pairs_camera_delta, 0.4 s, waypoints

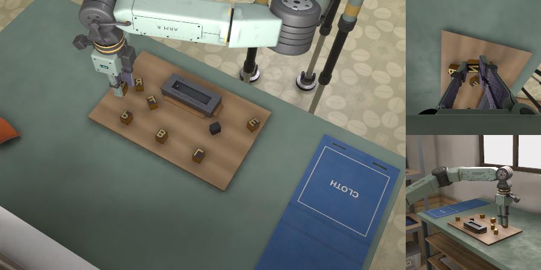R -193 -119 1035, -1 48 88, 30 -83 46, 23. Camera 926, 1 -48 -88

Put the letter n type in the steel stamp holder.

position x=+11 y=-5 z=-10 rotation rx=+0.2 ry=-8.7 rz=-15.6 grip=-5
